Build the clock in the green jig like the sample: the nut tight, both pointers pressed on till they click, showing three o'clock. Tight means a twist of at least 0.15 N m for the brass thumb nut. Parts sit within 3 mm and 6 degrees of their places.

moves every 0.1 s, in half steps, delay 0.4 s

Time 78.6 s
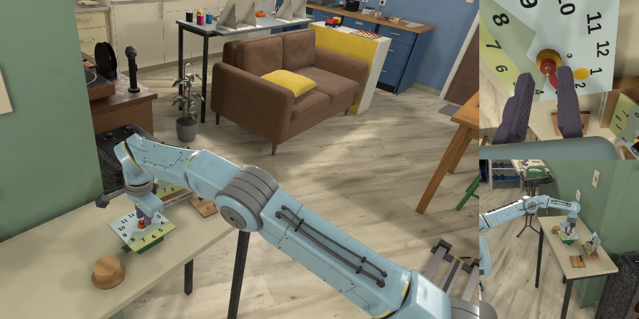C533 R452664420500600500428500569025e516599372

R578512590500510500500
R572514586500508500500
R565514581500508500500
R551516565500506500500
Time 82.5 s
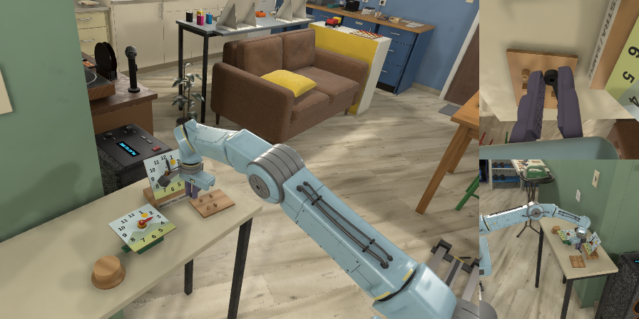C533 R478668449500600500412500547014e529599389

R434478416500410500500
R442482425501422502500
R455490443500440500500
R471498465500462500500
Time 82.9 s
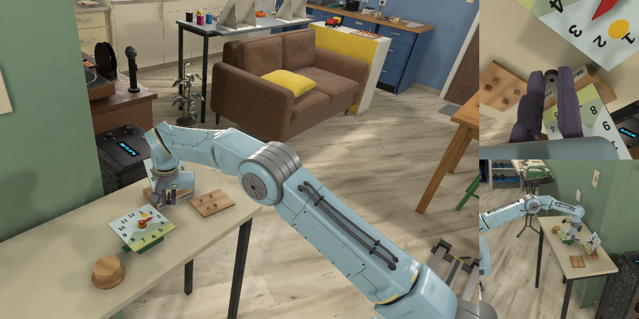C533 R463662430500600500402500478014e524592380

R486506484500482500500
R496508495498492501500
R498508501
hold
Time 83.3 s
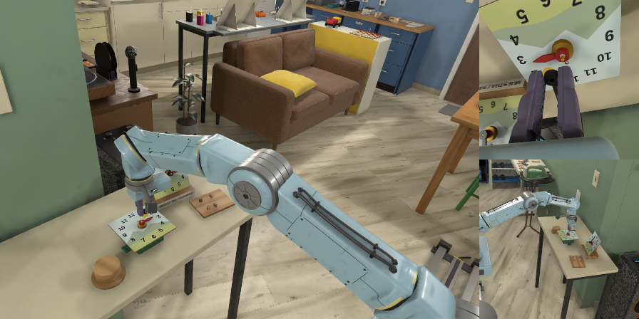C533 R451659415500600501429501430014e519593372

hold
R500504500
R501508502500502500500
R501516502500504500500
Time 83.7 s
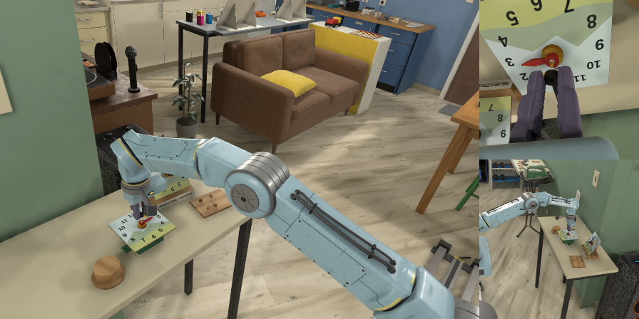C533 R450661414500600500432500427014e519594372

R501520502
R500520500
R500516500
R501510502
R501506502
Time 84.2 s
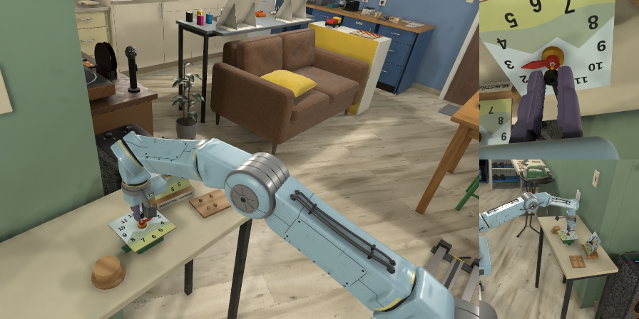C533 R450663414500600500430500428014e518595373

hold
hold
R500502500
R500500500
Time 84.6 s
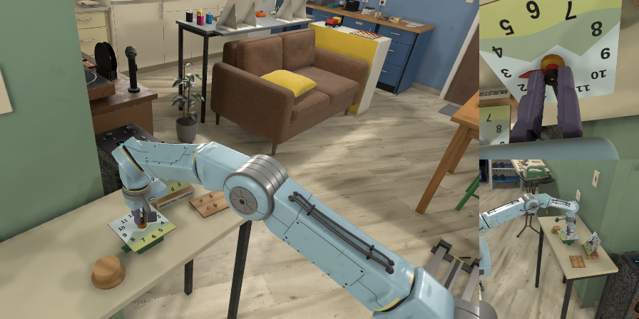C533 R450665414500600500430500428014e518596373

R500496500
R498494501
R498494501
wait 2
R500502500
R500504500502500499515
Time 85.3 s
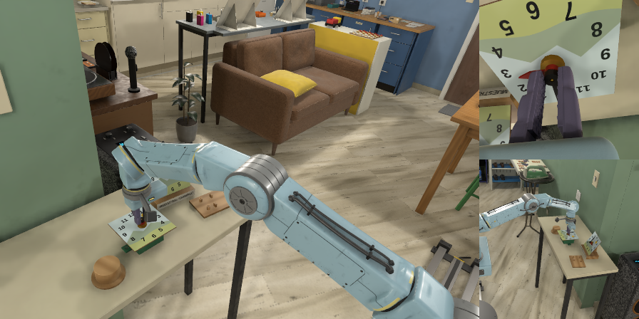C533 R450665414500600500430500428014e518596373

R500504500502500499511
hold
hold
hold
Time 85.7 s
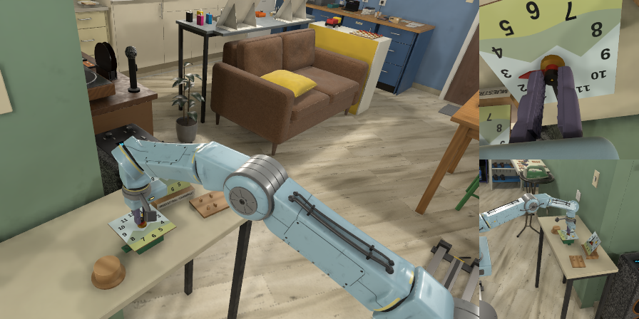C533 R450665414500600500430500428014e518596373

hold
R497496499
R497490499500500500540
R500480496500500500540
R504466494500500500540
R508448490500500500540
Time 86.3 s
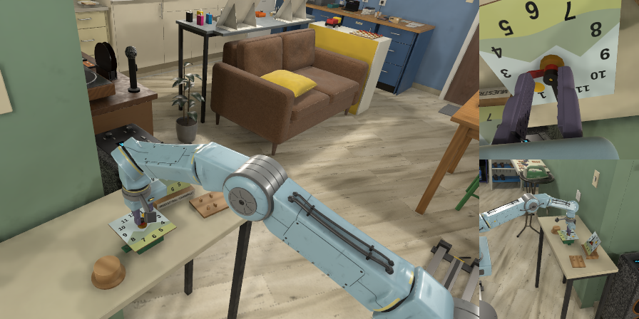C533 R450666414500600500430501428025e518596373

R516438486500500500540
R520436482500500500539
R520442482
R516458486
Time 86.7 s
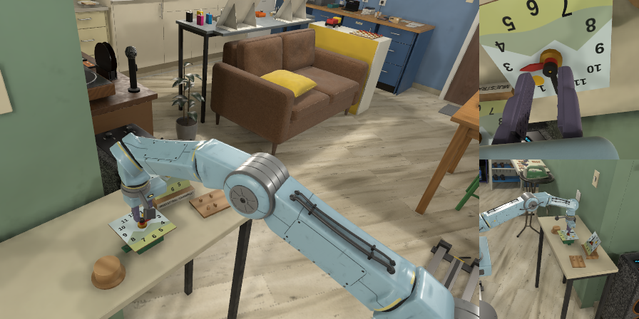C533 R450661414500600500430501429025e519593372

R512474492
R505488498
hold
hold
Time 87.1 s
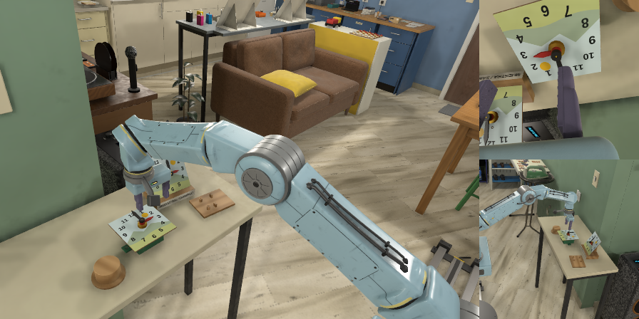C533 R455646410500600501430500429071e524579368

hold
hold
hold
hold
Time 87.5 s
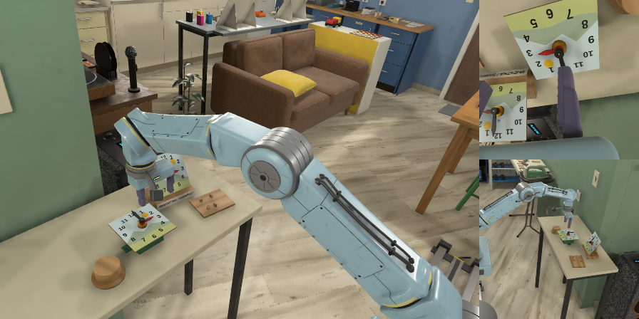C533 R456644409500600500430500429071e524578367

hold
hold
hold
hold
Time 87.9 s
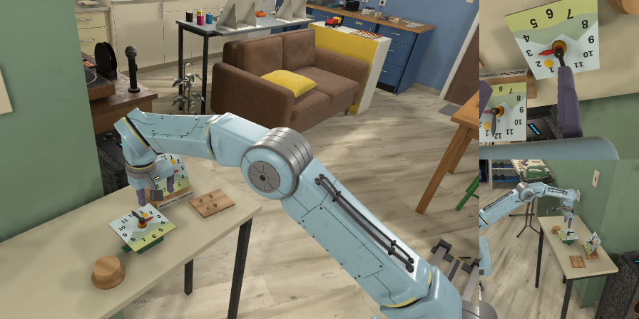C533 R456644409500600500430500429071e524578367

hold
hold
hold
hold
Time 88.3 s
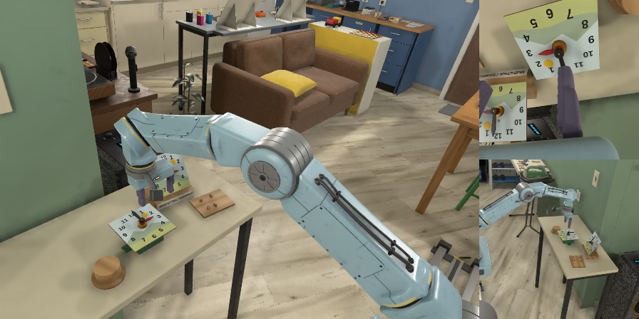C533 R456644409500600500430500429071e524578367

done
